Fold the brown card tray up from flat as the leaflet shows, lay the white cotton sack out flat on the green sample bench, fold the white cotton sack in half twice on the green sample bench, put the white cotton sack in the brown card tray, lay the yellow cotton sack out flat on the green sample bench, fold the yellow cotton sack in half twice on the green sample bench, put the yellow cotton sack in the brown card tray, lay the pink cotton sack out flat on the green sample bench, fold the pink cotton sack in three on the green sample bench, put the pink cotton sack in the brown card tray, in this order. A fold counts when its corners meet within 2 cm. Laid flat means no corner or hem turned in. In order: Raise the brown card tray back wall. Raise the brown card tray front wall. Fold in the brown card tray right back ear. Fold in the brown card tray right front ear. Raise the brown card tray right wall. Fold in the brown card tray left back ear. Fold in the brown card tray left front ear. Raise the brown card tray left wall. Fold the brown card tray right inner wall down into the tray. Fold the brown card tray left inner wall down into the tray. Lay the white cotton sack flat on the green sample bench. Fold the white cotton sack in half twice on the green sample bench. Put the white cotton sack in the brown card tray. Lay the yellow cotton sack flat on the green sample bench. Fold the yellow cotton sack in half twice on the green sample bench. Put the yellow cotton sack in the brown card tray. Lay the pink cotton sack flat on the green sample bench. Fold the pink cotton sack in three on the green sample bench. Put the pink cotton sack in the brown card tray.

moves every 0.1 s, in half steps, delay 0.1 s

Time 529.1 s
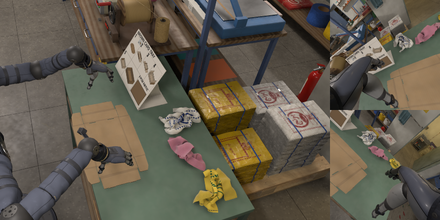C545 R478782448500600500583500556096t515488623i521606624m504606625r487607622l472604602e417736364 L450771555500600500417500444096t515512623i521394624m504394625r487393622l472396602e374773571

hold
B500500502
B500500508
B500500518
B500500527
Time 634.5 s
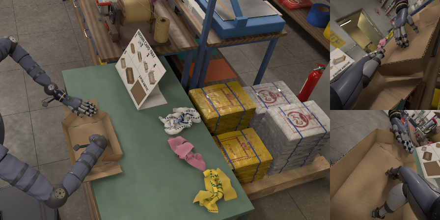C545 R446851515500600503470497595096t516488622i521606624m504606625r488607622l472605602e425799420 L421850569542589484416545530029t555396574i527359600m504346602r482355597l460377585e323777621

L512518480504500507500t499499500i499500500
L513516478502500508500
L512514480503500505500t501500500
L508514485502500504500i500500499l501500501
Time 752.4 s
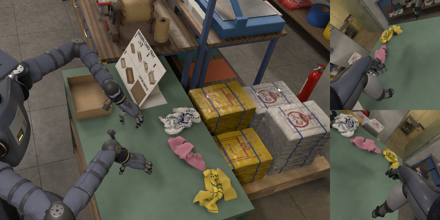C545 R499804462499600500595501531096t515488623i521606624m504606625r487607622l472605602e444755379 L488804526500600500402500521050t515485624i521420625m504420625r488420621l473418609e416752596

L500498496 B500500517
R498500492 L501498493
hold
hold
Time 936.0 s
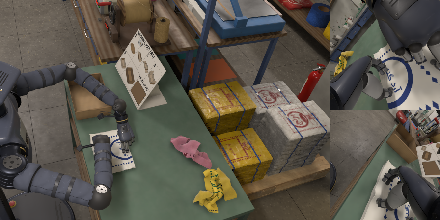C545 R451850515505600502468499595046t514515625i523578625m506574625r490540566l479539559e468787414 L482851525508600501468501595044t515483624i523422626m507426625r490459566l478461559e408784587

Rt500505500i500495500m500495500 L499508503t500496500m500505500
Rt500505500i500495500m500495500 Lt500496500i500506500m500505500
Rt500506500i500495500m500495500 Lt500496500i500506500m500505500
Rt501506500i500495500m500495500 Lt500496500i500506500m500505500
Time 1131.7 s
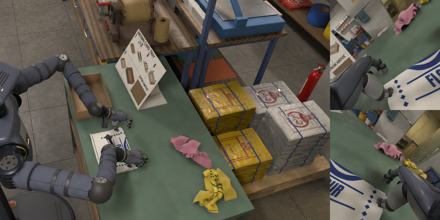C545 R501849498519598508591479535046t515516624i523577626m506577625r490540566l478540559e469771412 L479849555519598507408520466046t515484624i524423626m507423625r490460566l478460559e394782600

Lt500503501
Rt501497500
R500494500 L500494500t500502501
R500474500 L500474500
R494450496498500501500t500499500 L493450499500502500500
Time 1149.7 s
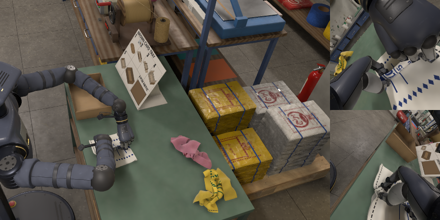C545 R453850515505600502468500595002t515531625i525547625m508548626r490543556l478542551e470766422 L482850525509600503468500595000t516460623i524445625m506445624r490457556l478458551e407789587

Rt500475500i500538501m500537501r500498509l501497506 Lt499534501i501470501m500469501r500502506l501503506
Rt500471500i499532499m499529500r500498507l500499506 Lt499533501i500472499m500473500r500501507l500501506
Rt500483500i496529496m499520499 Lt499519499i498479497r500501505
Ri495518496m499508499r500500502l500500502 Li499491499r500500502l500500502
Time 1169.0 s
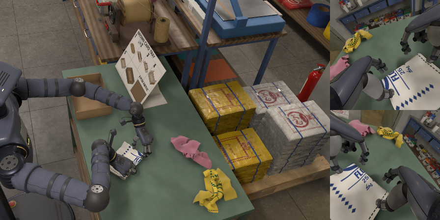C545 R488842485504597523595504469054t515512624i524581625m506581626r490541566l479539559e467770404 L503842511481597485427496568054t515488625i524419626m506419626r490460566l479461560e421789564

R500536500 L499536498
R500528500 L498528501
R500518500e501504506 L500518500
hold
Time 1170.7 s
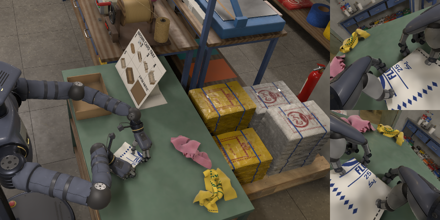C545 R487850485508597521595499468054t515512625i524581625m506581625r490541566l479539559e468775409 L502850510486598483427501568054t516488625i524419626m506419626r490460566l479461560e420796564

hold
L500504500
hold
Rt499500499
Lt498500500
Lt498500499
Rt500505500i500495500m500495500 Lt499495500i500505500m500505500
R498502501 L496504502
R495502503i500495500m500495500 L496502505i500506500m500505500
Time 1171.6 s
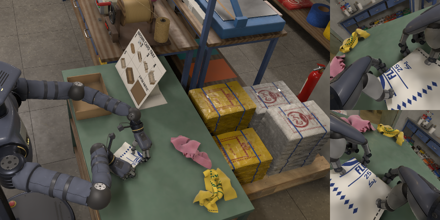C545 R487850485508597521595499468050t515514624i524579625m506578625r490541566l479539559e468775409 L502850510486598483427501568050t515486624i524421626m506421626r490460566l479461560e420796564

R493502504t499504500i500495500m500495500 L496502505t500496500i500506500m500505500
R495504503t499504500i500495500m500495500 L496504505t500496500i500506500m500505500
R495504503t500504500i500495500m500495500 L496504505t499496500i500506500m500505500
R493504504t500504500i500495500m500495500 L494502505498500501500t499496500i500506500m500506500
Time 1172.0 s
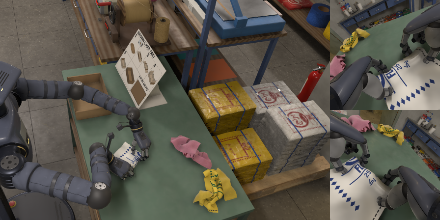C545 R486850486508597521595499468039t515519624i524573625m506572625r490541566l479539559e468776409 L501850511486598483427501568038t516481624i524429626m506427626r490460566l479461560e419796565

R493504504t500504500i500495500m500495500 L494502505t499496500i500507500m500506500
R492506502t500504500i500495500m500494500 L496504505t500496500i500507500m500506500
R492506502t500504500i500495500m500494500 L496504505t500496500i500507500m500506500
R492504502t500504500i500495500m500494499 L494502505t499496500i500507499m500506499
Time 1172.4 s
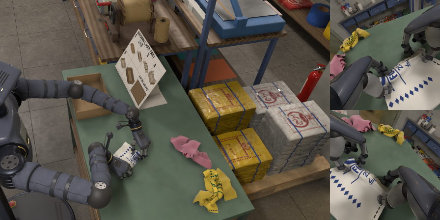C545 R485850486509597521595499468029t516524624i524567625m506567626r490541566l479539559e468776410 L500850512486598483427502568026t516476624i524436626m506434626r490460566l479461560e418796567

R493506504t499504500i500495500m500494499 L494504505t499496500i499507499m500506499
R493506504t499504500i500494500m500494499 L496504505t499495500i499506500m500506500
R493506504t499504500i500494500m500495500 L496504505t499495500i500505500
R494506501t499504500i500494500m500495500 L495504507t500494500i500505500m500507499
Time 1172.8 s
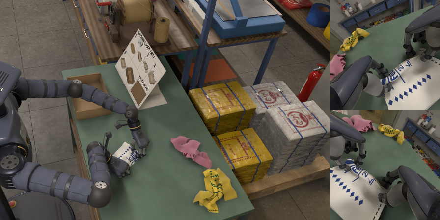C545 R483850487509597521595499468018t516528624i524561626m506561625r490541566l479539559e468776411 L499850513486597483427502568016t515472625i524444626m506439626r490460566l479461560e417796569

R494506501t499504500i500493499m500495499 L495504507t500494500i500506500m500507499
R494506501t499504500i499493499m500494499 L496506506t500493499i500506499m500507499
Rt499504500i499493499m500494499 Lt499492499i500507498m500508499
Rt499505500i499493499m500495500 Lt500494499i499504499m499504498
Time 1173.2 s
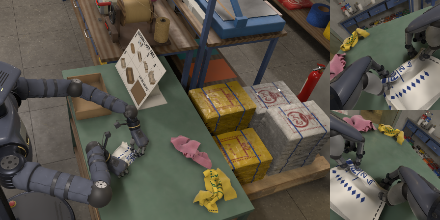C545 R482850487509597521595498468010t516532624i524556626m506556626r490541566l479539559e468777411 L498850514486597482427502568009t516469625i525448626m507443627r490460566l479461560e416797570

Rt499505500i499492499m500494500 Lt500489497i497506498m499506497r500500498l500500499
Rt499502500m500494500 Lt501484495i496509497m499508496r500500497l500500497
Ri499497499m500493499 Ll501500497
Rt499507498i499495498m500496498 Lr500500497
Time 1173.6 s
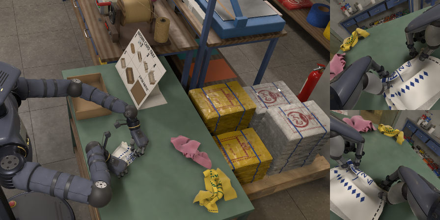C545 R482850487509597521595498468007t516531626i525553626m507553627r490541566l479539559e468776411 L498850514486597482427502568005t515466625i524449626m507444626r490460564l479461558e416797570

Rt499513497i498493498m499495497r500500499l500500499 Lt501485496m499508496r500500497l501499498
Rt500520494i497489496m499492495r500500497l500500497 L502504504t502478492i496512495m498511494l500500498
R498506501t501527490i496486494m498488493 Lt502475490i496514494m498513493r500500497l500500498
R498502501t501527490i495486494m499487493r500500497 L502500504l500500498
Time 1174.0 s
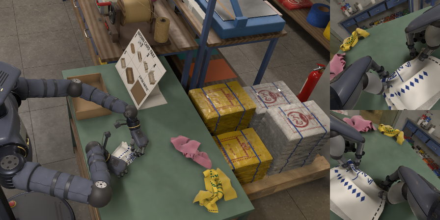C545 R482850488509597521595498468003t517534625i525552626m507552626r490540564l478540557e468777411 L498850514486597482427502568003t515465624i524449626m506445626r491460561l479460555e416797570

R497496499r500500497l501501498 L502494504r500500497l500499498
R497476499l501501498 L500474504t502477491i493512495l500499498
R499452498i497484494r500500497l501501498 L500450504r499499498l500499498
R499448498t501525490l500500498 L502444504
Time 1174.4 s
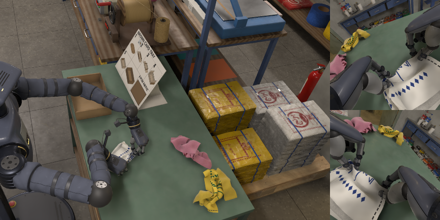C545 R482846488508597521595499468000t517536625i522552626m509550625r490540561l479540555e468775411 L498846514485597482427501568001t515464624i526450626m505447625r491460558l479459552e416796571

R499456498r500501497l500500498 L501452502t503477491i495514494l500499499
R499474498l500500498 L501472502r500498499
R500490500r500501498l500501498e500488500
Rr500501498 Lm500512494
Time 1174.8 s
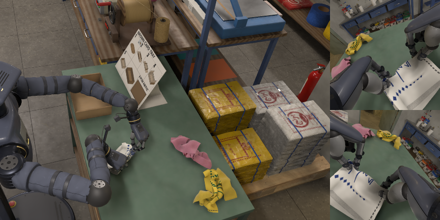C545 R482838488509597521595498468000t517536625i521551626m509550625r490541557l478541552e468771409 L498838514486597483427502568001t515464624i526450626m505447625r490458556l478458551e416791573

Rm497489494r500501499
Rr500501499
hold
L502498504
R493490499501496502500 L489488505503496501500
R481478498502490504500 L475476508504488503500
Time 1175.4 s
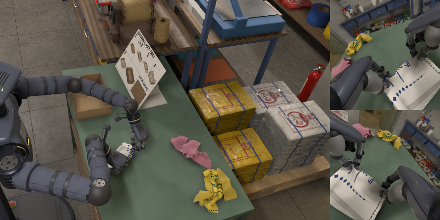C545 R482838488508597521595499468000t517536625i521551626m509550625r490542556l478541551e468770410 L498838514486597483427502569001t515464624i526450626m505447625r490457556l478458551e417791573

R469460496503482505500 L454460510502480504500t503476491e472470555
R457448495501476506500 L435448513503474505500e462456566
R453448497502472508500 L425446516505470509500
R454458499502470513500 L423454517504468512500
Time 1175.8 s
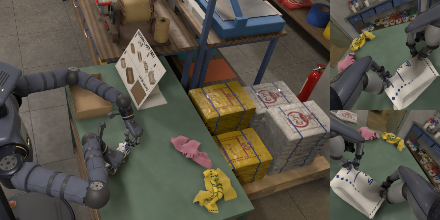C545 R476831487502597523598502480000t517536625i521551626m508550625r490542556l478541551e467766404 L488831515485597483419498558001t515464624i526450626m506447626r490457556l478458551e411785583

R456472502503466514500 L423470517503468514500
R456484507502464517500 L421482516502466517500
R454488508500464518500m497489494e490490476 L418488515502464517500
R455490509502464517500e490490480 L416490516502464517500
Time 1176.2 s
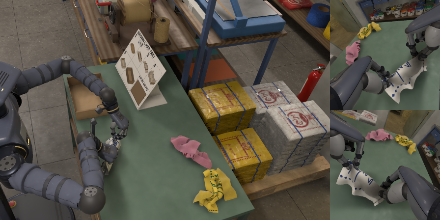C545 R466824488487596523599512504000t517535625i521551626m508550625r490542556l478541551e464763398 L471824518480596480408489537001t515464624i526450626m506446626r490457556l478458551e402779594

R455490509502464517500 L416490516502466517500
R454492508500466518500 L415492514501466520500e463476528
R451496505499468521500 L414496508499468521500
R445502501497472521500 L412502500497472521500
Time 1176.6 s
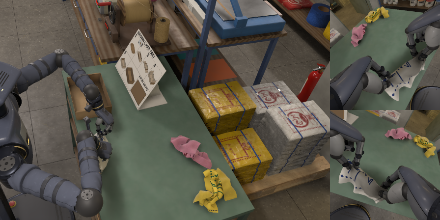C545 R455822490470594518593524529000t517535625i521551626m508550625r490542556l478541551e462762395 L453822521474593474403477512001t515464624i526450626m506446626r490457556l478458551e393774601

R440508497497474520500 L411506496497474521500
R436510494495474521500 L410510494496476522500
R445510494494478519500e505504506 L422508493497480520500
R460508496497484515500e503500510 L441506494498486514500
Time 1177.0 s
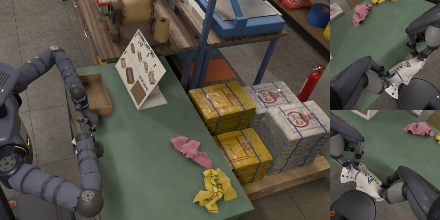C545 R442823490453588508580538545000t517535625i521551626m508550625r490542556l478541551e463763395 L433823519467588466407463494001t515464624i526450626m506446626r490457556l478458551e386774605

R478504496 L468504498498492510500
R492502497 L487504502
hold
L499500503
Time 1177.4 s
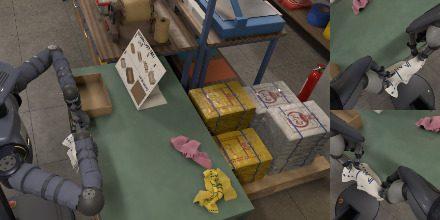C545 R436824489447585504574544550000t517535625i521551626m508550625r490542556l478541551e463763396 L425824518463585462411456488001t515464624i526450626m506446626r490457556l478458551e384774607

hold
hold
hold
hold
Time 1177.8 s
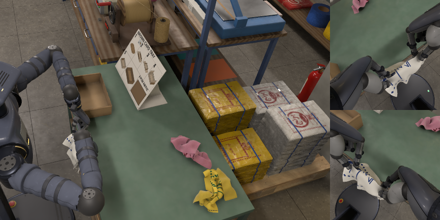C545 R436824489447585504574544550000t517535625i521551626m508550625r490542556l478541551e463763397 L425824518463585462411456488001t515464624i526450626m506446626r490457556l478458551e384774607

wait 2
R485490492496498506500 L482488496500500504500
R468482485494498510500 L467480488498500510500
R463492485496500509500 L463492485497500511500
R467512488497500508500 L467512488497500511500
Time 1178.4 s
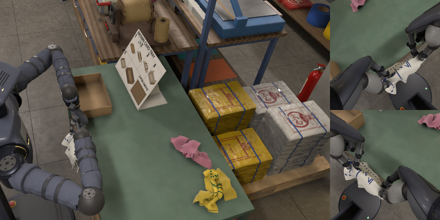C545 R433822489444583502573547550000t517535625i521551626m508550625r490542556l478541551e463763397 L423822517461584461412454488001t514464624i526450626m506446626r490457556l478458551e384773607

R480538492497500508500 L481538494
R496558497499500503500 L496558500
R511560503501500497500 L509560504502500499500
R522552507502500495500 L521552510503500496500e501520497
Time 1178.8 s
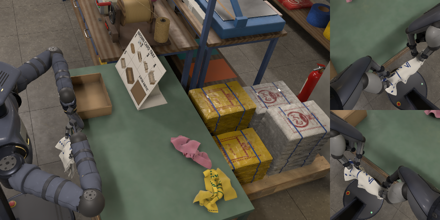C545 R428829486440580501570552549000t517535625i521551626m508550625r490542556l478541551e464767397 L417829515457580460415449489001t514464624i526450626m506446626r490457556l478458551e384778606

R541538515503500489500 L539538516504500491500e502510499
R557528520506500486500 L557526523506500486500e504506498
R566522525505500484500e505502504 L566518527507500483500
R567520526505500484500e505500511 L566518529507500483500
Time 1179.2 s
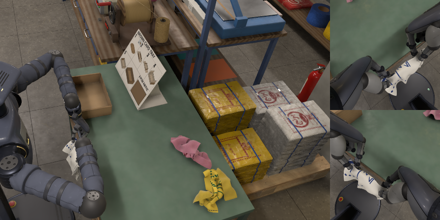C545 R436837490446584503573546551000t517535625i521551626m508550625r490542556l478541551e465771398 L425838518461584462412454488001t514464624i526450626m506446626r490457556l478458551e384781606

R567516526507500483500 L566516529507500483500
R568516524507500483500 L566514529507500483500
R569514525505502484500 L568512528506500486500
R572512526506502486500 L568512528506500486500
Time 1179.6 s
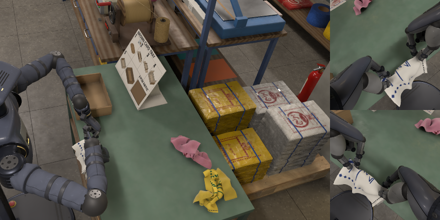C545 R450841495456589506578535552000t517535625i521551626m508550625r490542556l478541551e466772401 L440841524472590466407466487001t514464624i526450626m506446626r490457556l478458551e386782605

R572512526506500486500 L569510530506498486500
R569512525505500484500e505500515 L568510528506498486500
R564510524506500486500 L565510525506500486500e514502493
R560510521504500487500 L558510526506500486500e515500490
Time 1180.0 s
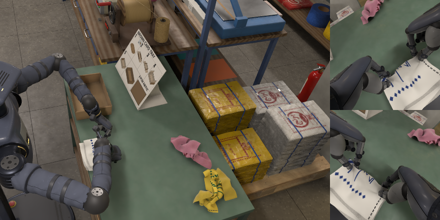C545 R466844501465593510581525553000t517535625i521551626m508550625r490542556l478541551e467774404 L455844530481593469404476485001t514464624i526450626m506446626r490457556l478458551e389784603

R555512519503500489500 L555508524505500488500
R551512517503500489500 L549510522504500491500
R549510518504500491500 L549510522503500489500
R548510516504500491500 L547508521503498489500
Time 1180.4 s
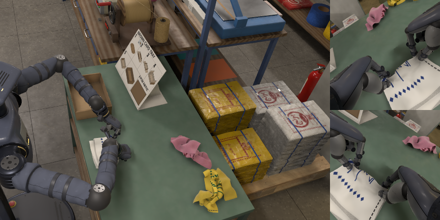C545 R478847506472595513582517554000t517535625i521551626m508550625r490542556l478541551e468775408 L467846534488595472402484485001t515464624i526450626m506446626r490457556l478458551e392785601

R540510513503502492500 L538506517503498492500
R530508510501502493500 L529506512504500494500
R516504505 L516504510
R507502501501500497500
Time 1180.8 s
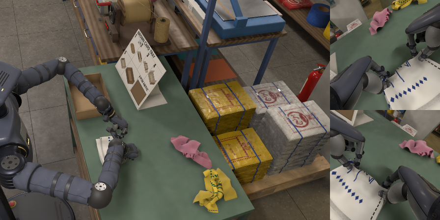C545 R486848509477596515583512554000t517535625i521551626m508550625r490542556l478541551e468777411 L475848537494596474402490485001t515464624i526450626m506446626r490457556l478458551e394787599

hold
hold
R507484501 L506484504
R514466502501500497500 L513464507501500497500
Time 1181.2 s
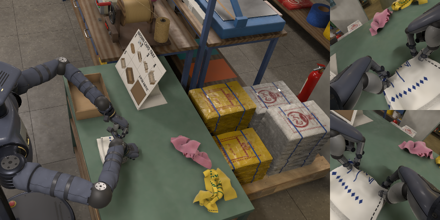C545 R487848509478596515583511554000t517535625i521551626m508550625r490542556l478541551e468777411 L476848538494596474402490485001t515464624i526450626m506446626r490457556l478458551e394787599

R521444505502500495500e501468497 L521442510502500495500e505466502
R524430508503500492500e500460500 L523428511504500494500e506474499
R532422510503500492500 L529422512504500494500e512462496
R538426512502500495500 L534426514504500494500e513454495
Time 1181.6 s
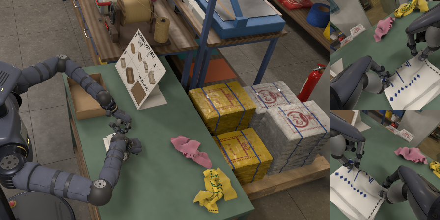C545 R491837511481597516584507554000t517535625i521551626m508550625r490542556l478541551e468771411 L480837539497597475401494485001t515464624i526450626m506446626r490457556l478458551e395782599

R543430514502500495500 L543428518504500494500
R544434516503500492500 L544432520504498494500
R537446515 L538444517502498495500
R528460511501500497500 L526460511503500496500
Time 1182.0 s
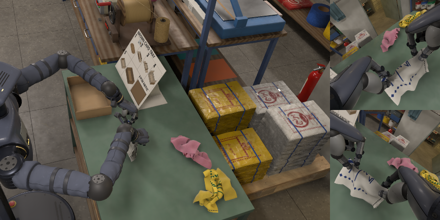C545 R499822514486597518584502554000t517535625i521551626m508550625r490542556l478541551e468765413 L489822543502597477401498484001t515464624i526450626m506446626r490457556l478458551e398774598

R515480503501500497500 L513478509
R506494499
hold
hold
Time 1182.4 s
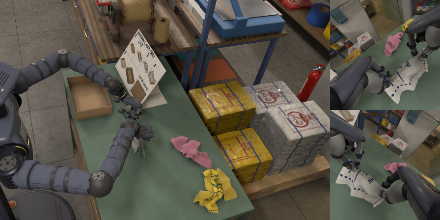C545 R503817515488597519584500554000t517535625i521551626m508550625r490542556l478541551e469764414 L492817544503598478401500484001t515464624i526450626m506446626r490457556l478458551e399772597

hold
hold
hold
hold
